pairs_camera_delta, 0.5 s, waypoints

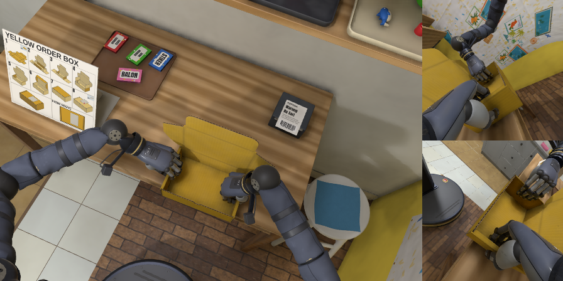R 81 185 1003, 23 48 85, -92 -17 35, 5, tips 17 37 123, 24 56 124, 5 57 123, -12 58 120, -27 59 108. L -132 107 1001, 23 49 84, -91 -20 37, 4, tips 16 -39 122, 20 -58 125, 5 -59 124, -12 -62 120, -27 -64 109. Base. Camera 1812, 8 -40 -91

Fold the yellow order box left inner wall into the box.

R: position x=+1 y=+6 z=+7 rotation rx=-0.8 ry=+0.5 rz=-0.6 grip=-5 thumb thumb_x=+4 thumb_y=+33 thumb_z=-17 index index_x=-4 index_y=-17 index_z=-7 middle middle_x=+0 middle_y=-5 middle_z=-2 ring ring_x=+0 ring_y=+0 ring_z=+0 little little_x=+0 little_y=+1 little_z=+0 | L: position x=+3 y=+2 z=+5 rotation rx=+6.8 ry=-16.7 rz=+7.0 grip=-4 thumb thumb_x=+3 thumb_y=-29 thumb_z=-14 index index_x=+0 index_y=+17 index_z=-7 middle middle_x=+0 middle_y=+6 middle_z=-3 ring ring_x=+0 ring_y=+0 ring_z=+0 little little_x=+1 little_y=+3 little_z=-1 | base forward=+0 left=+0 turn_left=+0.0
